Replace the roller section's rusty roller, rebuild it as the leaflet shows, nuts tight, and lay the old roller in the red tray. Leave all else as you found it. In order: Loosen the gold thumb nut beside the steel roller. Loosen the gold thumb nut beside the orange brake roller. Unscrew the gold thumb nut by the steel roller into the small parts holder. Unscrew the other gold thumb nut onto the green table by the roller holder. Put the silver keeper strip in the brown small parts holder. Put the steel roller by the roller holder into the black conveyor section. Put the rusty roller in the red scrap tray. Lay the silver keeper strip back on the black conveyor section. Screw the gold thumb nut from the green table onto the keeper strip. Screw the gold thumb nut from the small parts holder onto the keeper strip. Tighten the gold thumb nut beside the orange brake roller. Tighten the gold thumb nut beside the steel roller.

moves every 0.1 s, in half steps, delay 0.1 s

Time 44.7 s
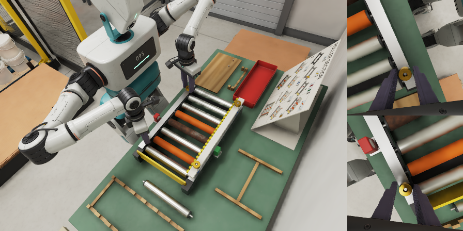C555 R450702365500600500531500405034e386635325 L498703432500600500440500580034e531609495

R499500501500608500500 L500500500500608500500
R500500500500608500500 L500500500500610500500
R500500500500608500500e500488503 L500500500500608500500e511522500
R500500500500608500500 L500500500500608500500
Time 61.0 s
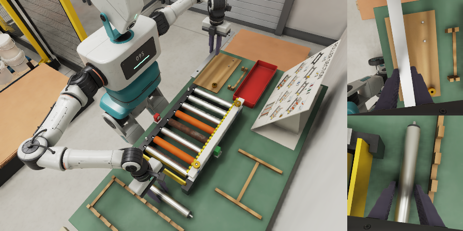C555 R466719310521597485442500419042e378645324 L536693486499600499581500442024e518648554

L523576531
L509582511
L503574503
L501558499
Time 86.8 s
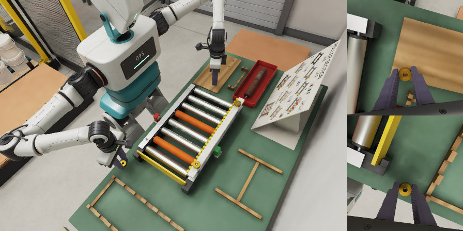C555 R425710341500600500469500405026e351651335 L532708448500600499520501598026e535628523

R525424524501472501500 L450436477501452501500e490450473
R542452540501462501500 L431464468501442501500e492452456
R558480558500454500500 L417490462501436501500
R567496566500450500500 L413500458500434500500
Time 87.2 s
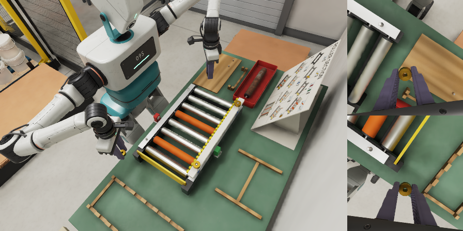C555 R431694346500600500490500401026e359645331 L522694444500600500485500599026e533618518

R565500565500450500500e589460477 L414500459499436501500
R561502561501454499500 L423502465499444501500
R555504553501460499500 L437506470499454501500
R536518535501472499500 L460518478499468501500
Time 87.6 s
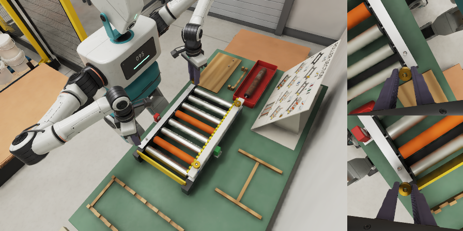C555 R445694360499600499527499404026e380637325 L504694435501600501442500581026e530608503

R517530517501486499500 L480528489499482501500
R507522507 L490520496
hold
L500500500499500501500
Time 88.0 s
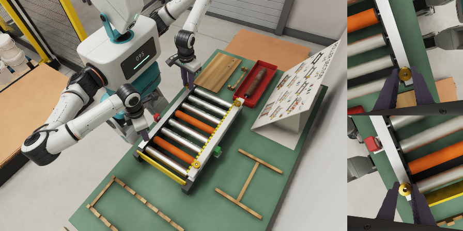C555 R450698365500600500540500408026e388637324 L498698432500600500429500571026e528606496

hold
hold
R499504499 L501508501
R498510496 L501516501
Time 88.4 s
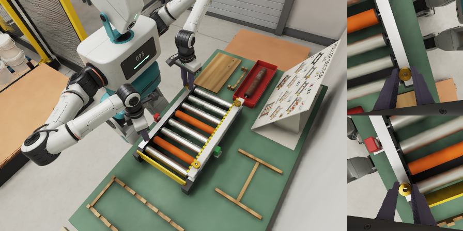C555 R450698365500600500540500408026e388637324 L498698432500600500429500570026e529606497

R500514497 L500520500
R500514500 L500518500
R500512500 L500510500
R500512500
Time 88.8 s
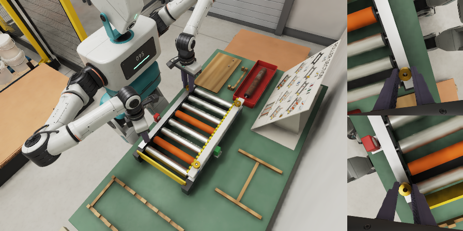C555 R450701365500600500540500408026e387638324 L498702432500600500429500571026e530608495

hold
hold
R500502500500544500500 L501502501500544500500e506506500
R500502500500588500500 L501502501500588500500
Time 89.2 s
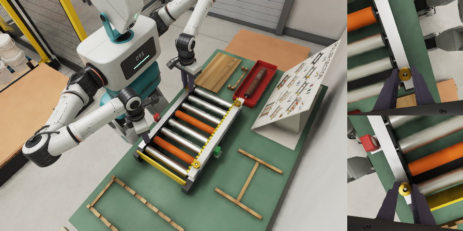C555 R450702365500600500540500408026e387639324 L498702432500600500429500571026e530608495

R500502500500600500500e496490502 L500502500500602500500
R500502500500602500500 L500502500500604500500
R500502500500604500500 L500502500500604500500
R500502500500602500500 L500502500500604500500
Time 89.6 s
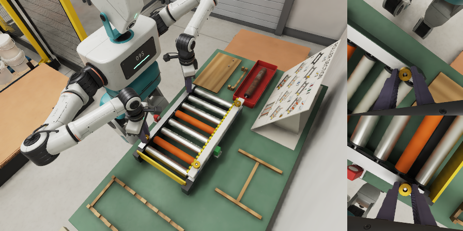C555 R450702365500600500469500405026e387637324 L498702432500600500494500600026e533613495

R500502500500602500500e499490501 L500502500500604500500e511520500
R500502500500602500500 L500502500500604500500
R500502500499602499500 L500502500500604500500
R500502500500602500500e500492503 L500502500500604500500
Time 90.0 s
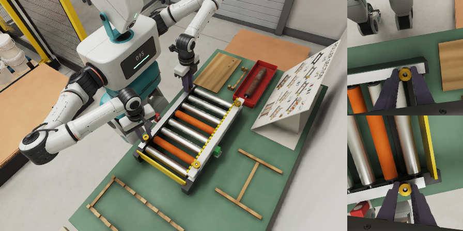C555 R450702365500600500411500455026e387636324 L498702432500600500568500574026e536618495

R500502500500602500500 L500502500500604500500
R500502500500602500500 L500502500500602500500e507518501
R500502500500602500500 L500502500500602500500
R500502500500604500500e499492501 L500502500500604500500
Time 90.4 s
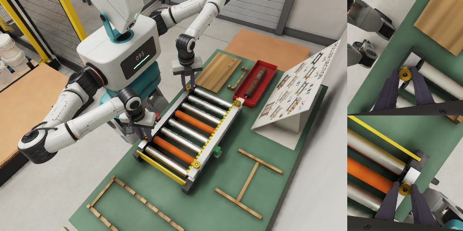C555 R450702365500600500405500531026e386634325 L498702432500600500600500504026e538623494

R500502500500604500500 L500502500500604500500
R500502500500602500500e499488501 L500502500500604500500e506516500
R499502501500602500500 L500502500500604500500
R499502501500602500500 L500502500500604500500
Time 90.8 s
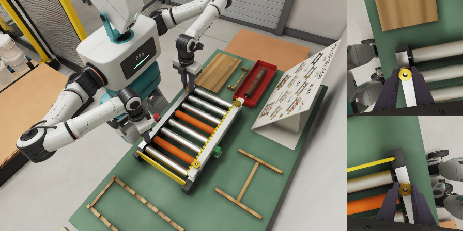C555 R450702365500600500455500590026e386632325 L498702432500600500572500431026e539627494

R499502501500602500500 L500502500500602500500e504516498
R499502501500602500500e499488504 L500502500500602500500
R499502501500602500500 L500502500500604500500
R499502501500602500500 L500502500500604500500
